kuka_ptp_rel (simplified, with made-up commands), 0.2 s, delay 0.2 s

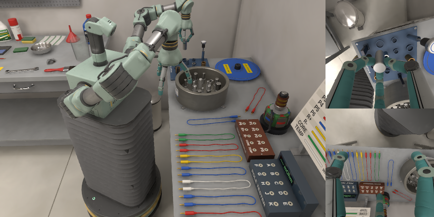R joints 126 13 -79 88 -105 137 123, 383 -7 1163, 0 0 -100, 0 100 0, 142, tips 0 -82 147, 71 41 147, -71 41 147. L joints 54 118 -47 83 -120 127 -31, 155 706 1014, 0 0 -100, 74 68 0, 21, tips 0 18 145, 16 -10 145, -16 -9 145. Torso joints 256. Base. Camera 754 -776 1707, -37 69 -63, 89 45 -2

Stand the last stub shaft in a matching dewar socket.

R: PTP_REL {A1 -0.04, A2 -0.07, A3 0.03, A4 0.03, A5 -0.01, A6 -0.03, A7 0.11}
L: PTP_REL {A1 1.76, A2 -1.60, A3 2.81, A4 7.33, A5 -1.17, A6 2.96, A7 6.96}
L: GRIP(6.6)
